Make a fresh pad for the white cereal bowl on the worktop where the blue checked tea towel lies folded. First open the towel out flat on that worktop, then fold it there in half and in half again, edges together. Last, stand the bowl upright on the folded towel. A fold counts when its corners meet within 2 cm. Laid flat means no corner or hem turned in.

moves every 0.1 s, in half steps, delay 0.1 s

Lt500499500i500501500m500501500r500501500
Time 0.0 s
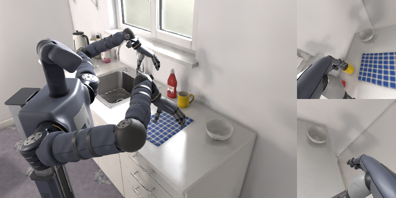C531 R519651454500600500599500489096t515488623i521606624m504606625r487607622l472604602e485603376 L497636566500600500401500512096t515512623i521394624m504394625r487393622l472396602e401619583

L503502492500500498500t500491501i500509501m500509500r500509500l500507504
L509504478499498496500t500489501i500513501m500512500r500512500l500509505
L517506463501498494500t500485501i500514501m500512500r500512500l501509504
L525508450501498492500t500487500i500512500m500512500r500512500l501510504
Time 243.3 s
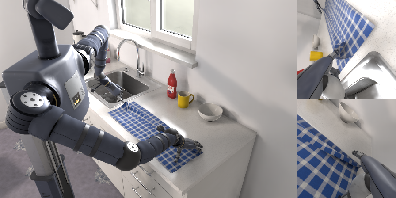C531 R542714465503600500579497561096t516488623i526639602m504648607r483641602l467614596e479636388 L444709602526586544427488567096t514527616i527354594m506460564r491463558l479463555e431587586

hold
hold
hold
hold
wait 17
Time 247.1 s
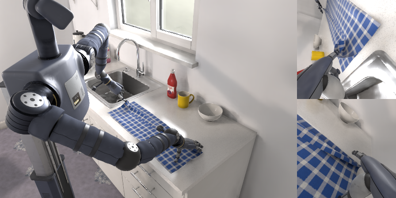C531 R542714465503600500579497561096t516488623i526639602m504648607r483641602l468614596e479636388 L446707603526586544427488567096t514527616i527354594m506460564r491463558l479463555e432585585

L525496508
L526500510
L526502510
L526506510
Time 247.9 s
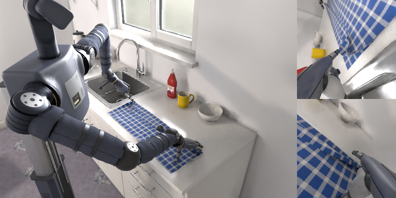C531 R542714465503600500579497561096t516488623i526639602m504648607r483641602l468614596e479636388 L457708607526586544427488567096t514527616i527354594m506460564r491463558l479463555e432586585

L513508506
L508506503
L506504501
L504502501
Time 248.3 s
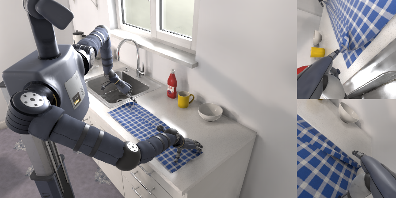C531 R542714465503600500579497561096t516488623i526639602m504648607r483641602l467614596e479636388 L460710609526586544427488567096t514527616i527354594m506460564r491463558l479463555e432588586

hold
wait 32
L498500502
L495502507
L494504513
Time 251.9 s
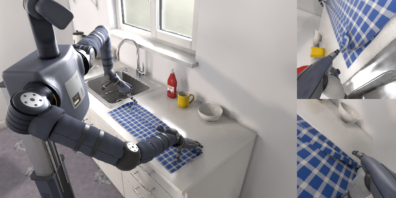C531 R542714465503600500579497561096t516488623i526639602m504648607r483641602l467614596e479636388 L460710609526586544427488567096t514527616i527354594m506460564r491463558l479463555e432588586

L494506517
L493508519
L491508520
L491508522
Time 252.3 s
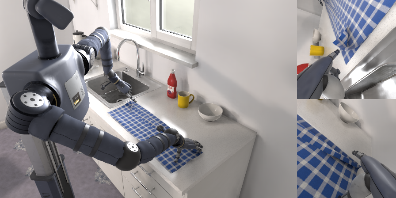C531 R542714465503600500579497561096t516488623i526639602m504648607r483641602l468614596e479636388 L458711613526586544427488567096t514527616i527354594m506460564r491463558l479463555e431591586

L491510522
L492510517
L494506515
L496504511
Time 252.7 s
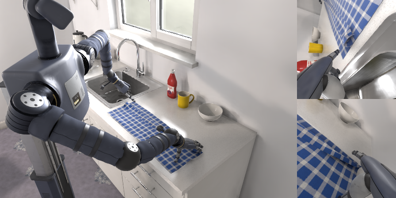C531 R542714465503600500579497561096t516488623i526639602m504648607r483641602l468614596e479636388 L456713617526586544427488567096t514527616i527354594m506460564r491463558l479463555e431595586

L497504507
hold
hold
hold
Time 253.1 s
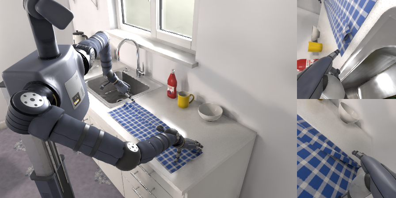C531 R542714465503600500579497561096t516488623i526639602m504648607r483641602l467614596e479636388 L455714619526586544427488567096t514527616i527354594m506460564r491463558l479463555e430597586

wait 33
L499488496500496500500
L501474492500490500500
L502460488498482502500
L504454483496476503500
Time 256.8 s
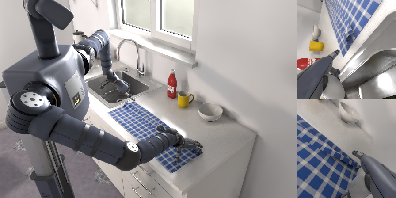C531 R542714465503600500579497561096t516488623i526639602m504648607r483641602l468614596e479636388 L456712619525586545424488564096t514527616i527354594m506460564r491463558l479463555e431593586

L507452479496472503500
L510456472496470503500
L519464463496468501500
L532474455496468501500
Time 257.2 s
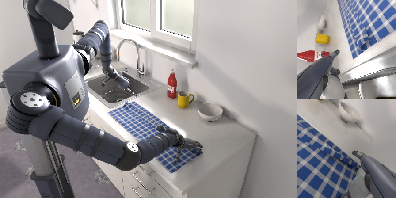C531 R542714465503600500579497561096t516488623i526639602m504648607r483641602l467614596e479636388 L456702614513587547413488548096t514527616i527354594m506460564r491463558l479463555e433580585

L548480442496468503500
L563482434496470503500
L571484429496470501500
L571486431496470501500
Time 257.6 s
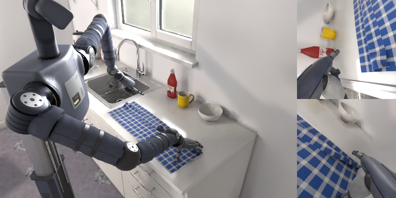C531 R542714465503600500579497561096t516488623i526639602m504648607r483641602l468614596e479636388 L466697602501589546404488526096t514527616i527354594m506460564r491463558l479463555e433572583

L567488432496470501500
L565490432496472501500
L556494427496482503500e524518499
L551498422
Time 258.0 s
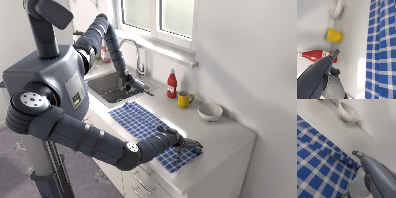C531 R542714465503600500579497561096t516488623i526639602m504648607r483641602l468614596e479636388 L481694587491590542401488504096t514527616i527354594m506460564r491463558l479463555e437572582

L550500416498504500500
L550502412496512501500
L544502415498516500500
L540500417498516500500
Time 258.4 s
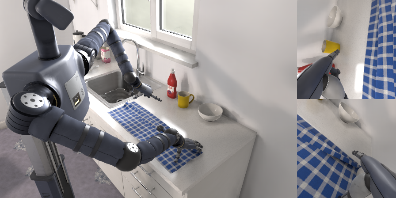C531 R542714465503600500579497561096t516488623i526639602m504648607r483641602l467614596e479636388 L492694568490591540401487506096t514527616i527354594m506460564r491463558l479463555e439581584

L537500418498516500500
L536502416498516498500
L534504414498518498500
L532504413498520500500
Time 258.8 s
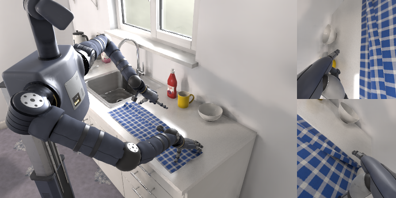C531 R542714465503600500579497561096t516488623i526639602m504648607r483641602l467614596e479636388 L501694550495592540402487518096t514527616i527354594m506460564r491463558l479463555e432604585

L529502411498524500500
L527502407498528500500
L527502407498530500500
L527502411496530501500
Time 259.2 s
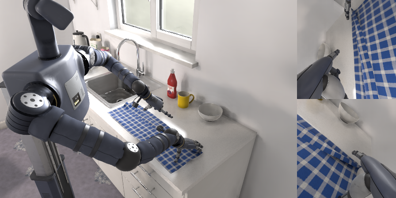C531 R542714465503600500579497561096t516488623i526639602m504648607r483641602l467614596e479636388 L508695530501592539407487535096t514527616i527354594m506460564r491463558l479463555e432627578

L523500424496524501500
L517498439498518500500
L510500458498514500500
L506500473498508500500
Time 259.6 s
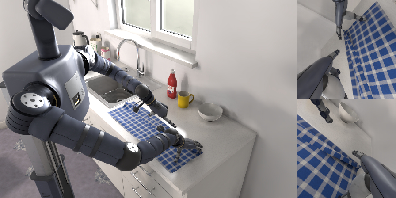C531 R542714465503600500579497561096t516488623i526639602m504648607r483641602l468614596e479636388 L513695513508593536416487552096t514527616i527354594m506460564r491463558l479463555e439639570

hold
hold
L500500500
hold
